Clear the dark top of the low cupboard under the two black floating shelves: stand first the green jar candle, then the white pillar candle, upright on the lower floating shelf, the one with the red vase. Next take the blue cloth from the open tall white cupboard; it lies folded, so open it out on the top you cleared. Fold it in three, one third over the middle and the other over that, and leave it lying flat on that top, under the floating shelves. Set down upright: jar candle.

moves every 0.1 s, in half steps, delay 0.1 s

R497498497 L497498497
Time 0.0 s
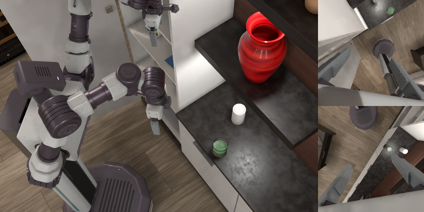C560 R475819419500600503519497598104e407752390 L475827522502600498474499403104e410757527

L491504488
L483516473e489500505
R496500499 L474530453
L466538436
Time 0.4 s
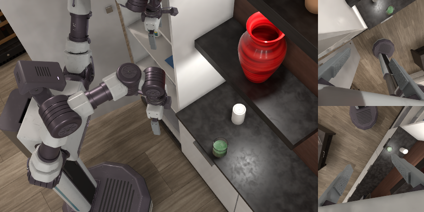C560 R475819419499600503519497598104e407752390 L473831517502600499474499403104e408758528

L462544427
L462546427
L463548425
L463548425e523520519
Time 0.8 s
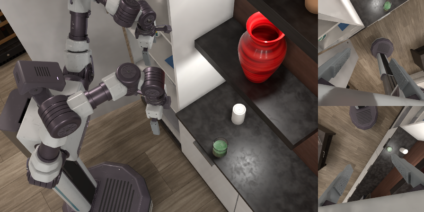C560 R475819419500600503519497598104e407752390 L466839505503600499474500403104e408761532

L461546425
L461546425e537516508
L466540434
L474528451
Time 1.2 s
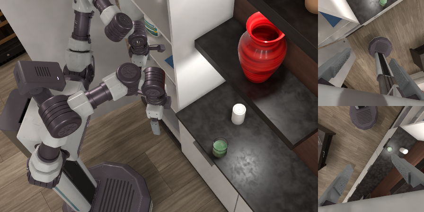C560 R475819419500600503519497598104e407752390 L458850489503600499474500403104e415764534

L485514471
hold
L495500497
hold
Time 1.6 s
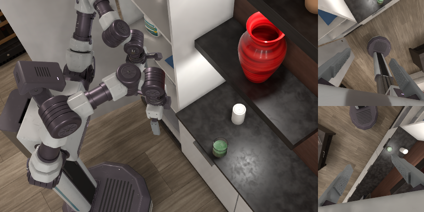C560 R475819419500600503519497598104e407752390 L457852486503600498474499403104e416764533

hold
L497498497
hold
L497498495
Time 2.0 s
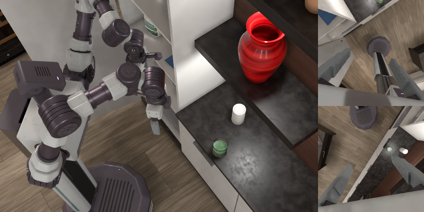C560 R475819419500600503519497598104e407752390 L457852486502600498474499403104e416764533

L496496493
hold
hold
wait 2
L500500498498502499500
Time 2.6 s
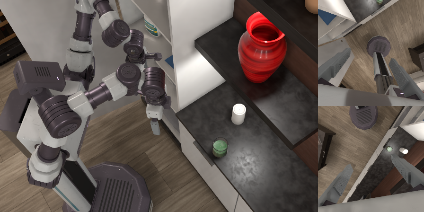C560 R475819419500600503519497598104e407752390 L456851485502600498474499403104e416763533

L509504494493508496500
L518510489486514491500e502522526
L529514485478518487500e499532537
L540516480471524480500e495542548
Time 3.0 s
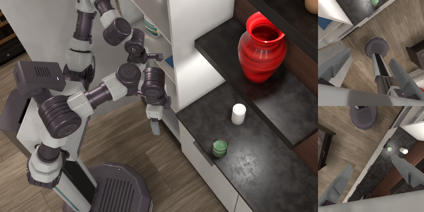C560 R475819419500600503519497598104e407752390 L461853483507599489466492406104e416767538

L551518473465528474500e496556559
L561516465460530464500e497568564
L570510458457530457500e496584569
L576502457453528450500e495596571
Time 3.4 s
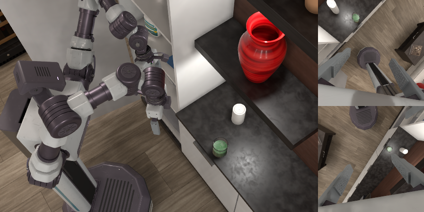C560 R475819419500600503519497598104e407752390 L472857477520591464447479418104e416776547

L582494457453524441500e497612571
L587486460453516435500e499626564
L589480466455506433500e502640557
L589478478459494432500e505650546
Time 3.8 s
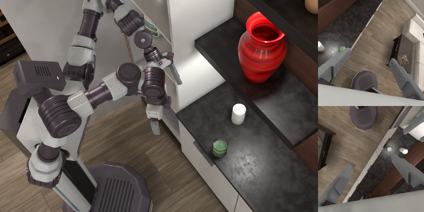C560 R475819419500600503519497598104e407752390 L489854468542562434427480434104e415796560

L586478491464482435500e508656533
L579488503470472444500
L573502511476464452500
L563520515483458463500e522660489
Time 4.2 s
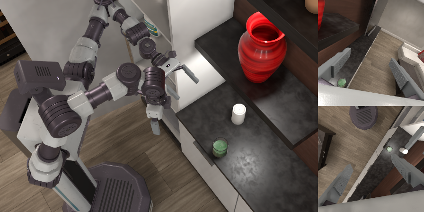C560 R475819419500600503519497598104e407752390 L506850468569522431430493429104e417825567

L551540516489454478500e524652473
L538556513493456489500e526638463
L524572505500460500500e526628453
L511582493504468509500e525614449
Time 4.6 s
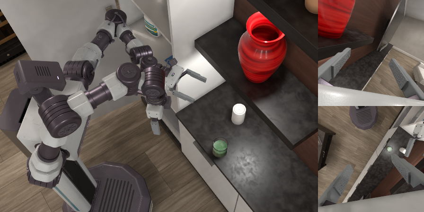C560 R475819419500600503519497598104e407752390 L516861472589508456456496410104e422861561

L498584484506474517500e524600445
L490584476507480521500e522584445
L483576471509486520500e520568448
L480564470509492518500
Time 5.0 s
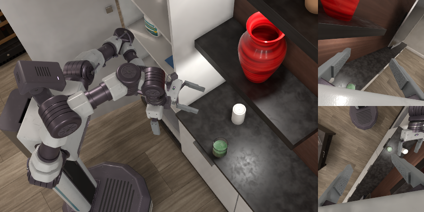C560 R475819419500600503519497598104e407751390 L515878469593522470470496405104e426878550

L479552472506496517500e514540466
L482538478505498513500
L486520485504500507500
L492508492
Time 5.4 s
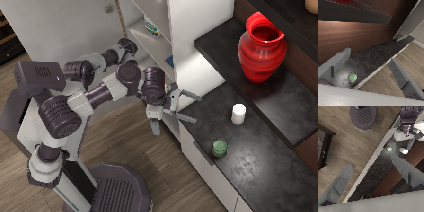C560 R475819419500600503519497598104e407752390 L513886464591531472472498404104e428885544

hold
hold
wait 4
L496498499
hold
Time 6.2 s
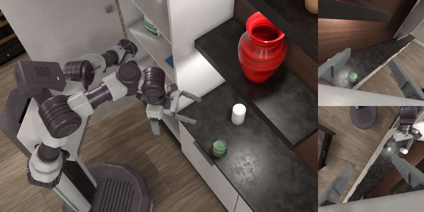C560 R475819419500600503519497598104e407752390 L512887464591531472472498404104e428885544

L495498497
hold
hold
R497500497 L495502497e506496501
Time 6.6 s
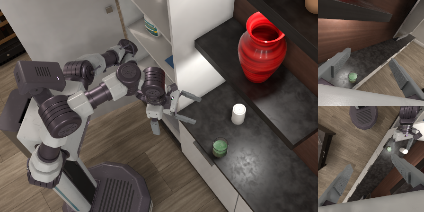C560 R475819419500600503519497598104e407752390 L512886464591531472472498404104e428885544

R497508497e504510501 L495508497e506504501
R497518497e504520501 L496516499e504514501
R496528499e505532503 L498528499e502528501
R496536499e505542503 L498536499e502536500
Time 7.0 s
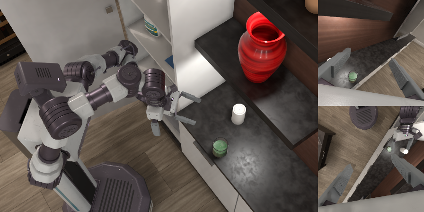C560 R475822419500600503519497598104e407755390 L512890465591531472472498404104e428888544

R498546499e504546501 L497546497e500548498
R497554497e506548499 L495554497500500500500e494556493
R495552497e506548499 L495552497e495554495
R495546497e506548501 L495546497e500548498
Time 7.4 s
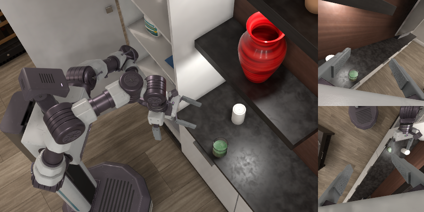C560 R475833419500600503519497598104e407764390 L512901465591532473472498404104e427899543

R496542499e505546503 L497540497e502542500
R498542499e505546503 L495542497e502544500
R498544499e505546503 L495544497e502544500
R498542499e505546503 L495542497e504542501
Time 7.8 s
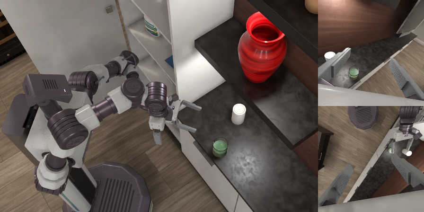C560 R475842419500600503519497598104e408773390 L512910464591531472472498404104e426908543

R495540497e503546503 L497540497e504538501
R495542497e504546501 L498542499e502540501
R496542499e505546503 L498542499e502540501
R498544499e505546503 L495542497e502544500
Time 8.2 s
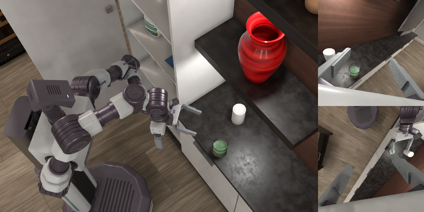C560 R475850419500600503519497598104e408782389 L512918464591531472472498404104e426917543

R498542499e503546503 L495542497e504542501
R497544497e504546501 L495544497e502544500
R498540499e503546503 L498540499e502540501
R498542499e505546503 L498542499e502540501
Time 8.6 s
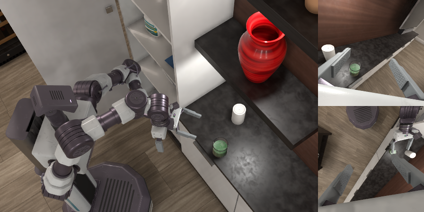C560 R475859419500600503519497598104e408791390 L512927464591531472472498404104e426926543

R498540499e505546503 L498540499e502540501
R495542497e504546501 L497542497e504540501
R495542497e502546501 L497542497e504542501
R497542497e503548503 L495542497e504542501
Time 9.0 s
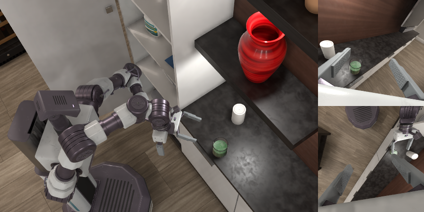C560 R475867419500600503519497598104e408797390 L512935464591531472472498404104e426932543

R498544499e505548503 L496544499e502544500
R498544499e505546503 L498544499e502542501
R496542499e503546503 L498540499e502540501
R498534499e501546506 L498532499e510532506
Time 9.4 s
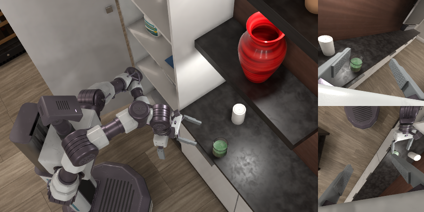C560 R475876419500600503519497598104e408806390 L512944464591531473472498404104e427941543

R498524499e499540506 L495524497e514520507
R498514499 L495514497
hold
L498500499
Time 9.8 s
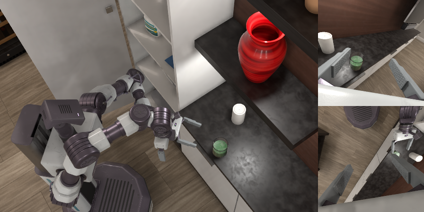C560 R475880419500600503519497598104e407813390 L512948464591531472472498404104e428946544

hold
hold
hold
L502518500502496501500
L507540502503490503500
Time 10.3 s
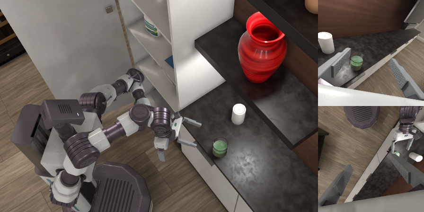C560 R475880419500600503519497598104e407813390 L512948465591531473472498404104e427948543

L514566505505486505500
L518578508505482505500e438614389
L521586509505480505500
L519590510507480504500
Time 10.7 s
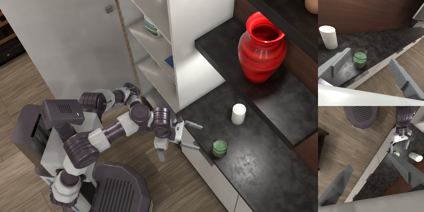C560 R475880419500600503519497598104e407813390 L515959465592535481479500402104e419964529

L519588512507480504500
L517584510507482504500
L514566507505484505500
L507544504503490503500
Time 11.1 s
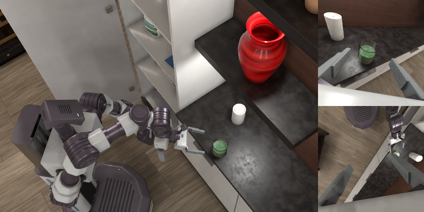C560 R475880419500600503519497598104e407813391 L519977468592539494492503400104e413974514

L502520501502494501500
hold
hold
hold
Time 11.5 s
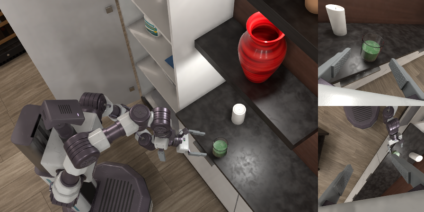C560 R475880419500600503519497598104e407813391 L520983469592540499497505400104e412976509

L500498498
L501500498
L514504499
L529510499e523490511
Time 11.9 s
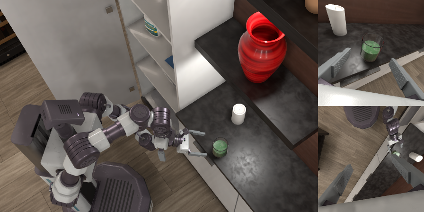C560 R475880419500600503519497598104e407813391 L521984468592540499497505400104e413976509

L546516501
L556522501
L560524500
R495498497 L561522498498502499500
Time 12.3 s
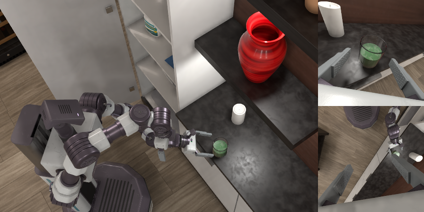C560 R475881419500600503519497598104e407813390 L530988469592540500497505400104e418974510

L561522498
L557520498
L547516497
L531510499
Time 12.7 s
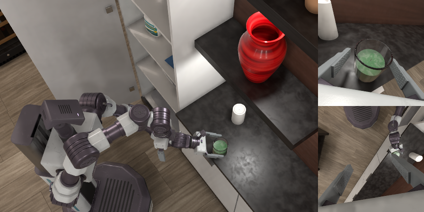C560 R475880419500600503519497598104e407813390 L544993468592539499497504400104e426973506

L514504499
hold
hold
L498498499500500500466
hold
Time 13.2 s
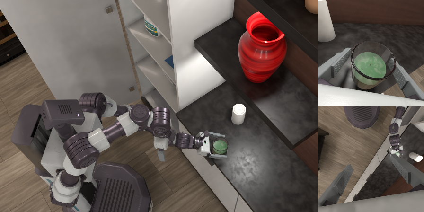C560 R475880419500600503519497598104e407813390 L546993468592540498497504400104e427972505

hold
hold
hold
hold
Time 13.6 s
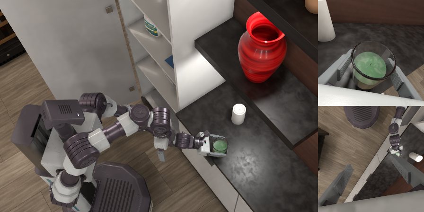C560 R475880419500600503519497598104e407813390 L546994468592540498497504400080e427972505

hold
hold
hold
hold
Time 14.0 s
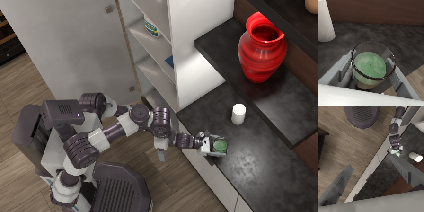C560 R475880419500600503519497598104e407813390 L546994468592540499497504400080e427972505

hold
L498496500
L500496502
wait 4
R498494499 L498492499
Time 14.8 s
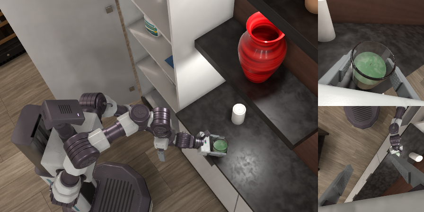C560 R475880419500600503519497598104e407813390 L546994468592540498497504400080e427972505

R498488499e506492501 L498484499e505486503
R498478499e506482501 L498472499e505476503
R495468497e506470501 L500462500e504466501
R495460497e506464501 L498456499e501462498
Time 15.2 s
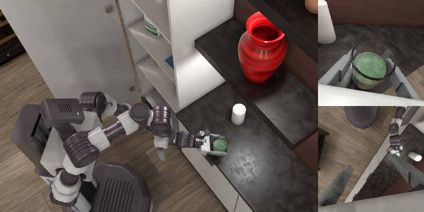C560 R475877419500600503519497598104e407810390 L546990469592540499497504400080e427968506

R495454497e504458501 L498448499e502456500
R498448499e503458505 L495442497e502454500
R498444499e502458508 L498440499e504454501
R498446499e503458505 L498444499e504454499
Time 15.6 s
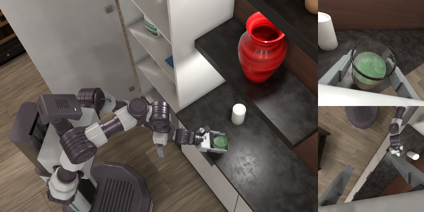C560 R475866419500600503519497598104e407801391 L546979468592540498496504400080e427959506

R495454497e506458501 L498452500e501454498
R495454497e506458501 L498452499e501454498
R496452499e505458503 L498450499e502454500
R496454499e505458503 L498450499e504454499
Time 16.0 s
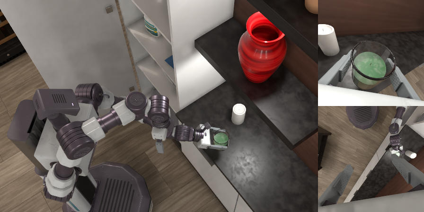C560 R475857419500600503519497598104e406791391 L546970469592540498497504400080e428950506

R496456499e507458502 L496452499e501456498
R498456499e506458501 L498452499e501454498
R497454497e506458501 L498450499e501454498
R495454497e506458501 L498452499e503454497
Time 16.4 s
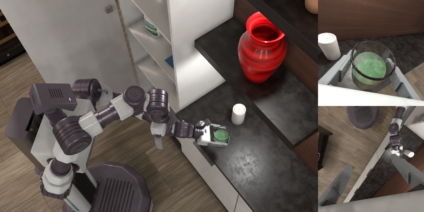C560 R475848419500600503519497598104e407782391 L546961469592540498497504400080e428941506

R495452497e505458503 L498450499e504454499
R496454499e505458503 L496452499e501456498
R497452497e505458503 L498448499e504454499
R496456499e507458502 L498452499e501456498
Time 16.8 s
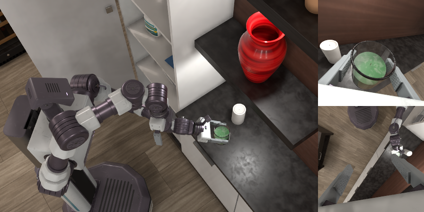C560 R475840419500600503519497598104e406775391 L546953469592540499497504400080e428934506

R495456497e506458501 L498452499e503454497
R496456499e506458501 L496452499e501454498
R495452497e507458502 L496450499e504454499
R495452497e507458502 L498450499e504454499
